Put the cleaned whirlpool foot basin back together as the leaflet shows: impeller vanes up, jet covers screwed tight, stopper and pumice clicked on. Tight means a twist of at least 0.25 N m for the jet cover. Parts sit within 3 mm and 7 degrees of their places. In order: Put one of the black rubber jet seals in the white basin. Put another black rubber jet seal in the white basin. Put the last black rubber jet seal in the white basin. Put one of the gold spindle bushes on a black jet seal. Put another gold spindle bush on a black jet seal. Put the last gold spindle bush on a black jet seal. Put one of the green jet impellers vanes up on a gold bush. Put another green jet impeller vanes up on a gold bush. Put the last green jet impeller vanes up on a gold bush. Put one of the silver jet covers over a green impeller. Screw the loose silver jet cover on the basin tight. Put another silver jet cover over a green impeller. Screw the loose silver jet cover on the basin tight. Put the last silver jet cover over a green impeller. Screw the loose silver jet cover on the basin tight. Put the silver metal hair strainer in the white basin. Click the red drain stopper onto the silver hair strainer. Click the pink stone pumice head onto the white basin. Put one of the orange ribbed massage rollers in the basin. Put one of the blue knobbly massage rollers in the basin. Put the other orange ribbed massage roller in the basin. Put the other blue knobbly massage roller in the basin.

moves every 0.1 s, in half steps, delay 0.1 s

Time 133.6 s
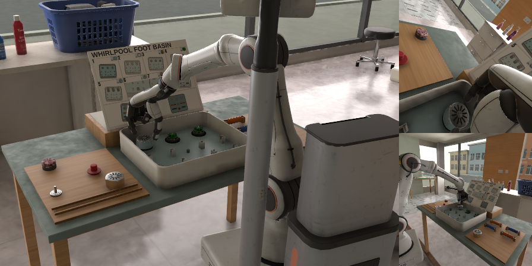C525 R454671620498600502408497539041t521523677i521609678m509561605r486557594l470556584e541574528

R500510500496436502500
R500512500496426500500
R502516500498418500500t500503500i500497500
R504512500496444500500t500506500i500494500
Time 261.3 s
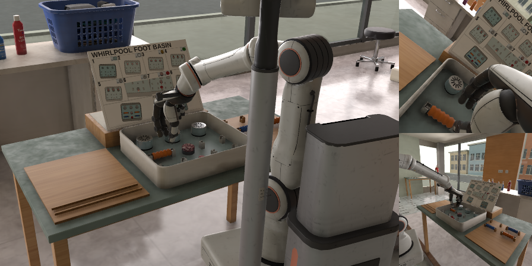C525 R477663604499600504446496584037t521537677i534595678m509596678r486559584l469558576e560568499

R573478573r500500505
R575490575r500500503l501500502
R578496577r500500503
R578498577500502500500r500500503l500500502
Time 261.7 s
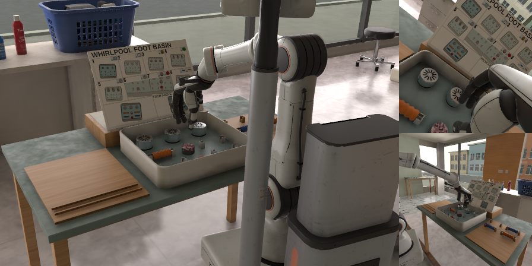C525 R495659623499600503446497584038t521537677i534596678m509597678r486557592l470556581e556568504

R577500575r500500502l500500502
R577500575l500500502
R575498575l501500502
R575498575t500499500i500502500m500501500l501499502
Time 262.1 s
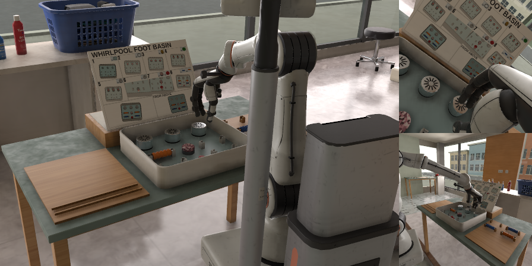C525 R512659640498600502446497584038t521537677i534596678m509597678r486557594l469556583e555569515

R575500575
R577502575i500501500
R578502577
R578500577502502500500
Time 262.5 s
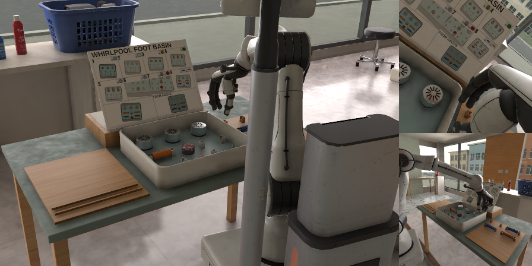C525 R529659657498600502446497584040t521536677i534597678m509598678r486557594l470555585e556573530

R575502573
R577502573
R577504575
R575506575
